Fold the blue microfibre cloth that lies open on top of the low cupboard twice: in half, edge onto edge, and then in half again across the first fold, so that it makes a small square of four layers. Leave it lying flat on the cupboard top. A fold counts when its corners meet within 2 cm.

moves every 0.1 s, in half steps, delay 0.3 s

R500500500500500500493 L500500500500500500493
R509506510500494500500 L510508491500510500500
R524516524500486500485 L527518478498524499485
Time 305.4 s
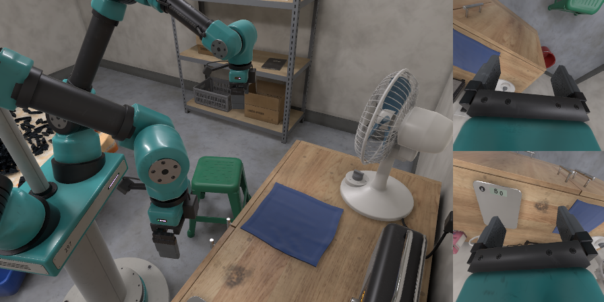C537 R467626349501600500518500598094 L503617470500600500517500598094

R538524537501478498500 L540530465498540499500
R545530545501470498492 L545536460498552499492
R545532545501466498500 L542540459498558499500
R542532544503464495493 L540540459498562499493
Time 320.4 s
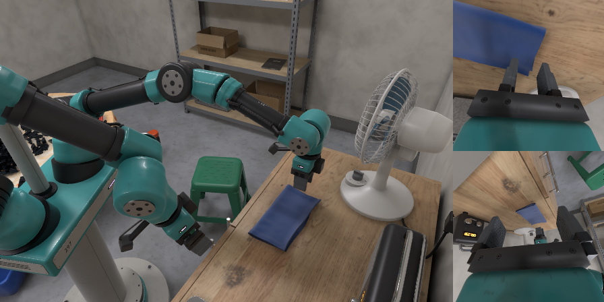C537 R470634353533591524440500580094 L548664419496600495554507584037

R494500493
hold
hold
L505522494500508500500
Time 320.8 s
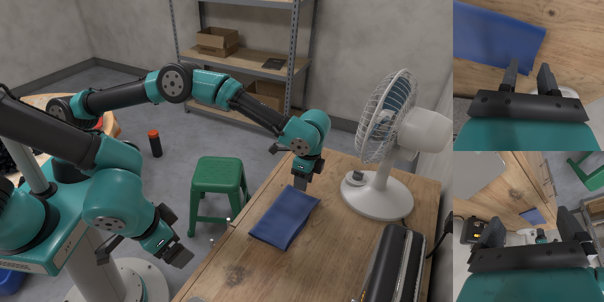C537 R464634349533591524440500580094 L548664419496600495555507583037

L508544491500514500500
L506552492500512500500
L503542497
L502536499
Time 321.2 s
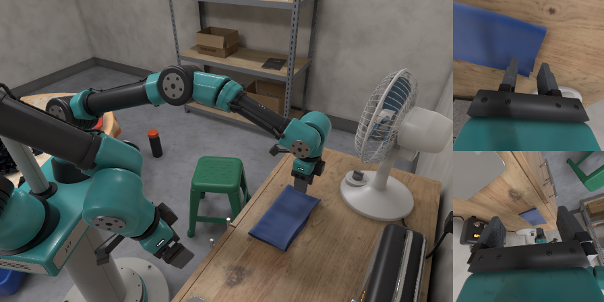C537 R464634349533591524440500580094 L549669418495600495559507580037

L502526499500500500491
L498514494
L493506492500500500490
L493506492500500500490
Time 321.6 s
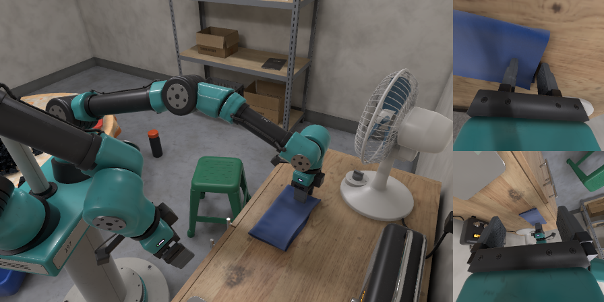C537 R464634349533591524440500580094 L549677418495600495561507579033

L493506492500500500490
L491508492500500500491
L491508492500500500493
L494508493500500500495
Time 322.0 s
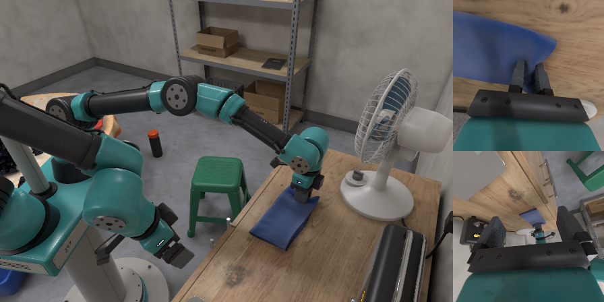C537 R464634349533591524440500580094 L548677416496600494561507579013

L494508493
hold
L497506497
L494492493502500499500
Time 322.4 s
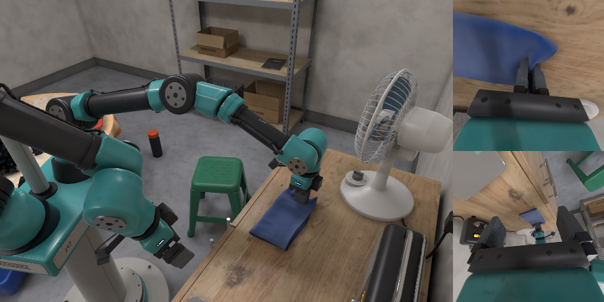C537 R464634349533591524440500580094 L547677415496600494561507579008

L490476488503500497500
L484460482505500496500
L481450477507500496500
L479448471510500493500
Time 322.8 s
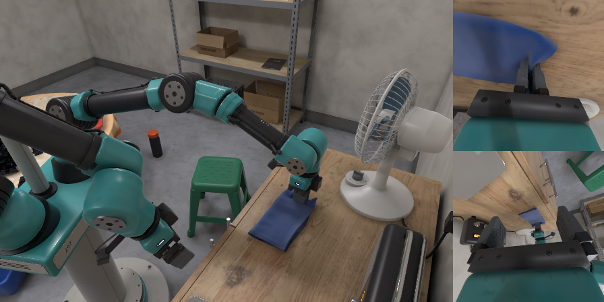C537 R464634349533591524440500580094 L546674413497600496561505579008

L474452468512500490500
L470460461512500490500
L467468458514500490500
L469480459514500490500
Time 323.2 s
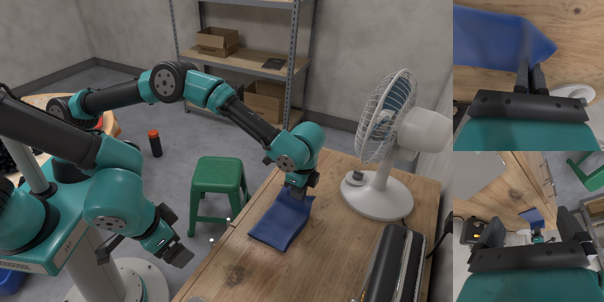C537 R464634349533591524440500580094 L541663407502600503561497579008

L473488464510500491500
L484496480507500496500
hold
hold
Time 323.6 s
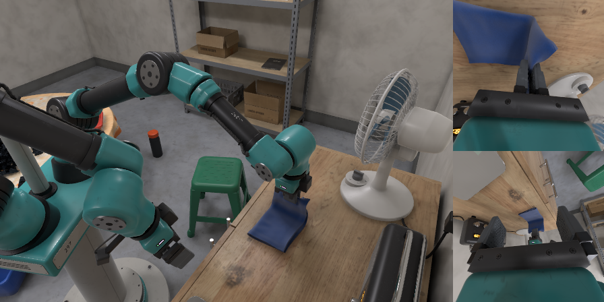C537 R464634349533591524440500580094 L534659398509599512560485578007

hold
hold
L489504484503500497500
L478510469508498493500
L472518460512496490500
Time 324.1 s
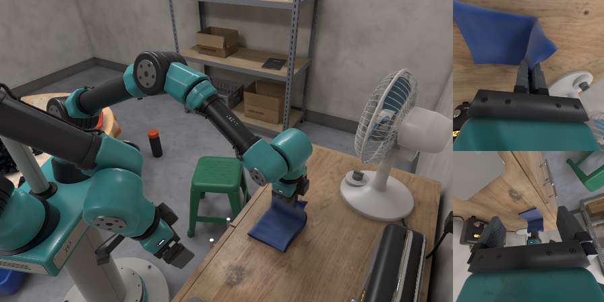C537 R464634349533591524440500580094 L534658398510599513560484578007

L470524461514496490500
L472530460512498490500
L475534464510498491500
L479532471508498493500
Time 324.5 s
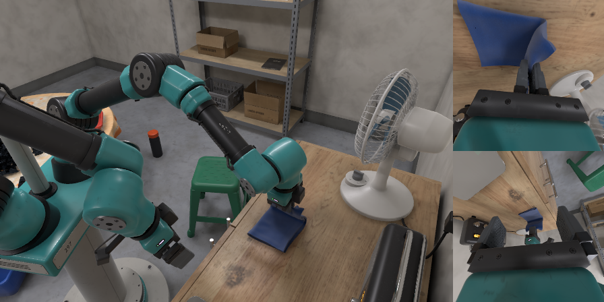C537 R464634349533591524440500580094 L529661391514597520558476578007

L481532478507498496500
L487526483
L492520488502500499512
L496512495
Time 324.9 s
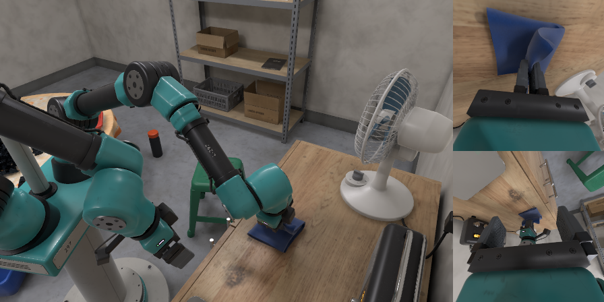C537 R464634349533591524440500580094 L524668384519594527555467577007

hold
L500500500
hold
hold
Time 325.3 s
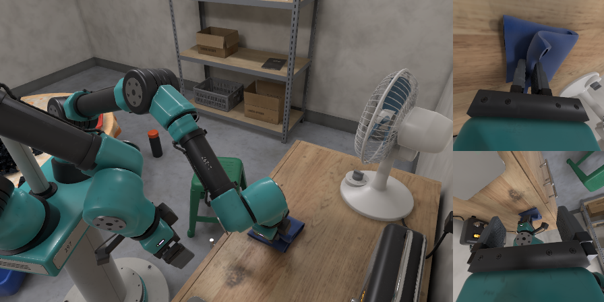C537 R464634349533591524440500580094 L522672382520594528555466576019

L500498500499500498514
L498492499
L496484495500500500526
L496474495
L495468497497500503519
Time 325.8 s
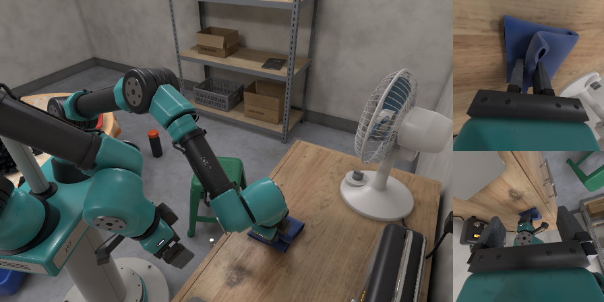C537 R464634349533591524440500580094 L522671382520594528555465576030

L489468514486502510500
L484472532476504517512
L483488542471504521500
L481510541473504522508
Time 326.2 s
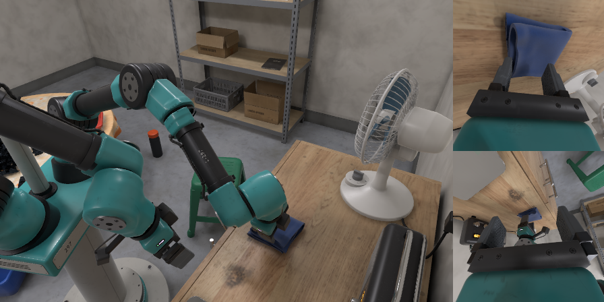C537 R464634349533591524440500580094 L520665382517596524556471577058

L485532534478502519500
L490548524483502513500
L495550512
L499538504
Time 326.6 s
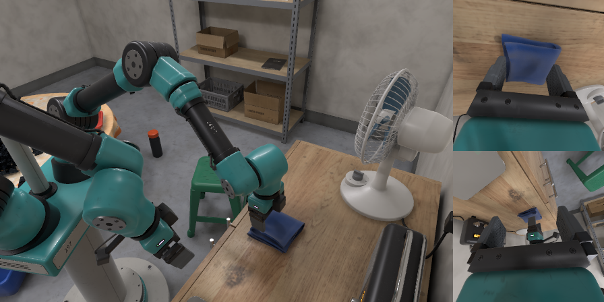C537 R464634349533591524440500580094 L516666390503600504561495579075

L498522501
hold
hold
hold
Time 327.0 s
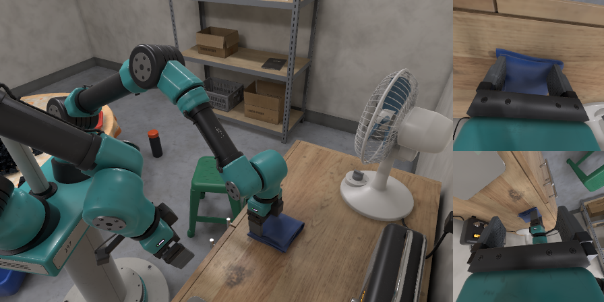C537 R464634349533591524440500580094 L516674392500600500561500579074

L499482502500500500504
L497458503500500500509
L492438502
L486430502500500500506
L474422503
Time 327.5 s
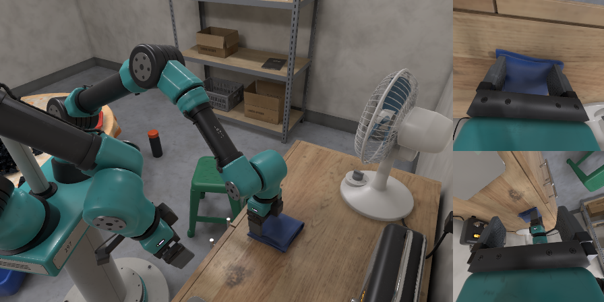C537 R464634349533591524440500580094 L516671392500600500561500579082

L464420506501500502505
L457428509
L453442510
L455456509
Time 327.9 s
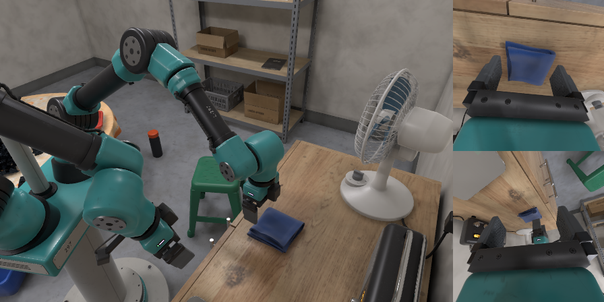C537 R464634349533591524440500580094 L511656393500600500561500579093

L460470507
L476482505500500500500
hold
hold
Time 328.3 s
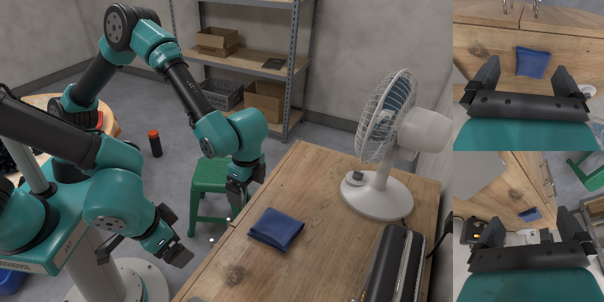C537 R464634349533591524440500580094 L501644395500600500561500579094

L500500500
hold
hold
hold
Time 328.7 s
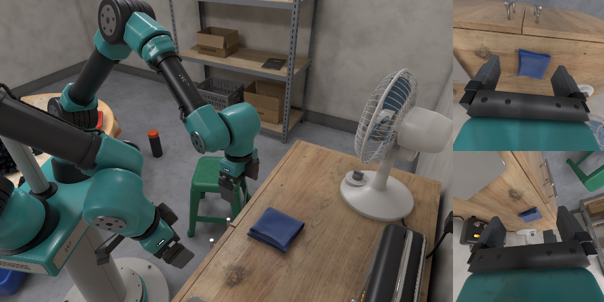C537 R464634349533591524440500580094 L499642395500600500561500579094

hold
hold
hold
hold
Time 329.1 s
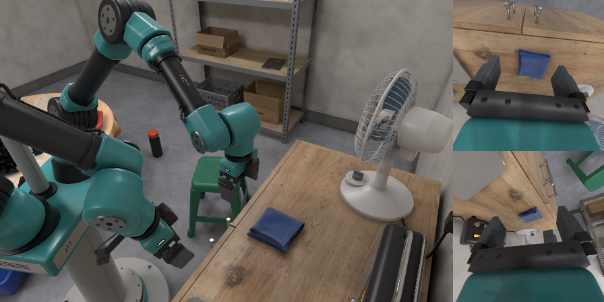C537 R464634349533591524440500580094 L499642395500600500561500579094

hold
hold
hold
hold
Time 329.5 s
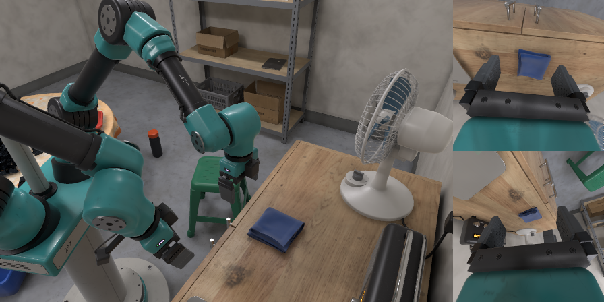C537 R464634349533591524440500580094 L499642395500600500561500579094

done
